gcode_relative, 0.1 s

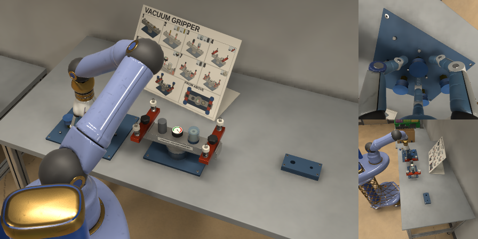R 472 -31 44, 0 0 -100, 53 85 0, 51, tips 0 -33 147, 29 17 147, -29 17 147. Base. Camera -682 -165 1145, 72 -10 -68, -13 -99 1

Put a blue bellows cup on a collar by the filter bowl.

G91 G1 X-0.1 Y0.1 Z-1.0 A0.0 B0.0 C0.0 S51.2
